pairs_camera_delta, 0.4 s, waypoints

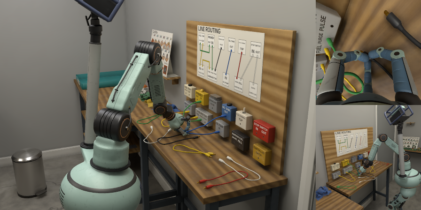R 163 153 1882, 60 60 53, -63 76 -14, 5, tips 0 -7 128, 12 3 133, -12 5 133. Base. Camera 714, -2 -96 -29

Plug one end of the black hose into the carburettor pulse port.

position x=+0 y=-5 z=+0 rotation rx=+4.9 ry=+2.6 rz=-8.7 grip=-5 thumb thumb_x=+0 thumb_y=+1 thumb_z=+1 index index_x=-12 index_y=-3 index_z=-8 middle middle_x=+12 middle_y=-5 middle_z=-8
